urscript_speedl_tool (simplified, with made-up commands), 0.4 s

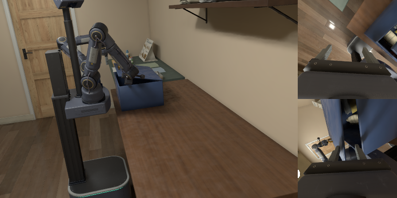R -196 471 1801, -27 40 88, -9 89 -44, 48. L -442 450 2332, 1 100 0, 68 0 -73, 100. Base. Camera 711, -3 33 94, 100 8 0

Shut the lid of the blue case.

right: speedl(in_tool([0.000, 0.018, -0.006, -0.30, 0.01, -0.03]), a=5)
right: rq_move(136)
left: speedl(in_tool([0.000, 0.000, 0.000, 0.00, 0.00, 0.00]), a=5)
left: rq_move(23)
set_base([0.000, 0.000, 0.000])
